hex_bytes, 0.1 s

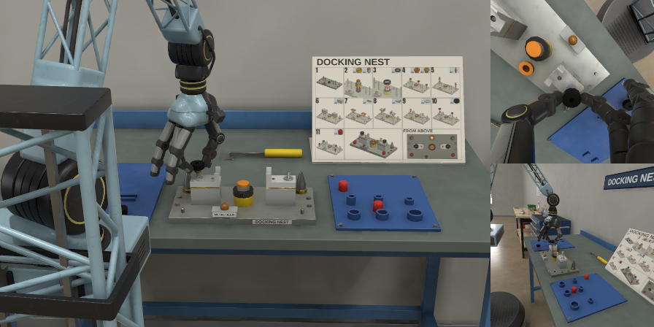R -123 637 1473, 0 100 0, -78 0 -63, 27, tips 0 -27 176, 30 95 176, 0 23 178, -30 97 176. Base. Camera 750, 0 40 92, 100 1 0

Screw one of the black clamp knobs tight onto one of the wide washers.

80080081E800800800EB8800800800800800800800800800800800800800800800
